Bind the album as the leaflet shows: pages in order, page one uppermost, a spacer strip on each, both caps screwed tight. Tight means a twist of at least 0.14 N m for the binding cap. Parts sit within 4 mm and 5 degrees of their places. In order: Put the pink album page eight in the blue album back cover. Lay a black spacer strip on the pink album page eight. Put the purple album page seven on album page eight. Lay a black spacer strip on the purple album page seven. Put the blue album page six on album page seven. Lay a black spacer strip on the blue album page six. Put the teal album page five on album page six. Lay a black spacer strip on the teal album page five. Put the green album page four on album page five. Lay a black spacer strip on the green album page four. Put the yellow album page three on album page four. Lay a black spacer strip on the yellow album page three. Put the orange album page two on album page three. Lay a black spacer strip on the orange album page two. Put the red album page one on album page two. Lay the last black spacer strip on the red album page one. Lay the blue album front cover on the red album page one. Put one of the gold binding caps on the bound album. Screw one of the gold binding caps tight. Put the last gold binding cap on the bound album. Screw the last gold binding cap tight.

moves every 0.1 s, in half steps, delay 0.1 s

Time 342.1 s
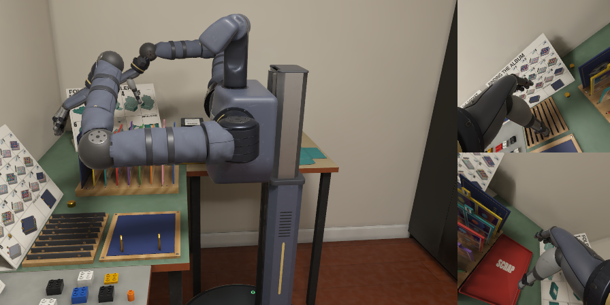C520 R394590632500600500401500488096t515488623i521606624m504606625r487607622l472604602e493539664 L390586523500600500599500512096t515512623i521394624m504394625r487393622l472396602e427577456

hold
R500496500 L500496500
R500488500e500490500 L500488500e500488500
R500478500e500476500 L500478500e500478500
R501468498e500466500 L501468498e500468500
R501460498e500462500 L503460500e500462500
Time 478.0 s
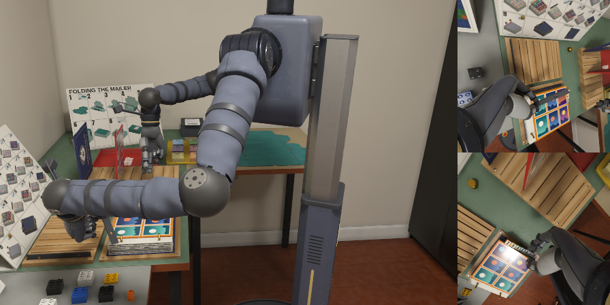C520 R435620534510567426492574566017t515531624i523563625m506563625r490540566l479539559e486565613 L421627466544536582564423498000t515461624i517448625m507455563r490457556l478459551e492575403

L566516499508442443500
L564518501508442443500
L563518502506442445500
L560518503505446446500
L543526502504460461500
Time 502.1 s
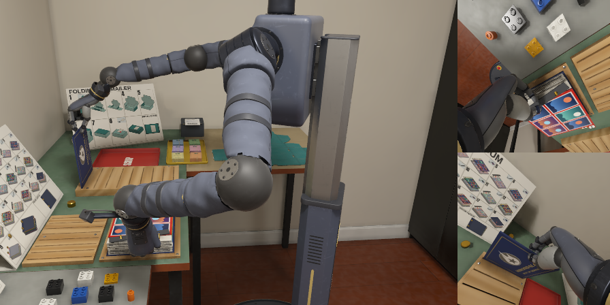C520 R368604579493600499401493488000t516546623i524554626m506554626r490540564l479539557e470542601 L444642468489540591484409538001t516466625i517444623m507457571r490460563l478461557e507567395

Rt501511496r500500497
Rr500500497l500500498 L497502490i498495503
Rr500500497l500500498 L499502474t499499500m499500501
R500504500r500500497l500500498 L495496466501510506500i499496502
R501482498i499494497l500501498 L483484470502528517500
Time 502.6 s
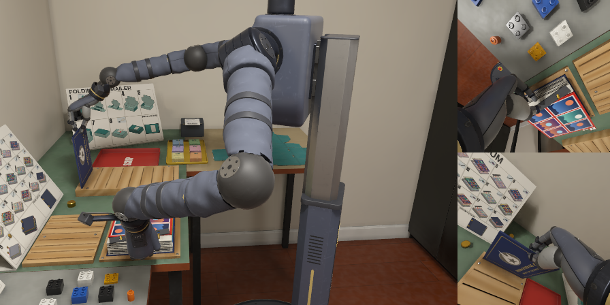C520 R367604578493600499401493488000t515546623i524554626m505554626r491540559l479540554e470542601 L444642465490540591484409538001t515465625i516441625m506457574r490460566l479461559e508566394

R505458496501504496500r499501498 L472476477502544527500i500501500
R509434494500508490500m500492496l500501499 L468472483502550531500
R520432487499518484500t501513495l500501499 L465470486502552534500i500501500
R534450475498530476500r500501499 L466474492501554536500i500501500
R542468467496538472500 L465478494501554536500
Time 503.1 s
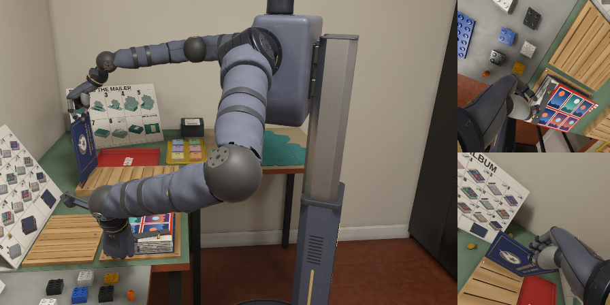C520 R371592576502600499400502498000t516543624i525555626m506555626r490541557l478541552e470534604 L437635459519539590525410534001t515465625i516441626m506457574r490460566l479461559e503562392

R544478465496542469500e486468472 L464482495501554536500
R544484465494542468500r500502499e488472469 L463484500501554536500e485510504
R548488463491542468500e490482470 L464486501501554536500e468512516
R549492464487540470500e492490477 L464484501501554536500
R549500464484538471500 L466484502501552536500
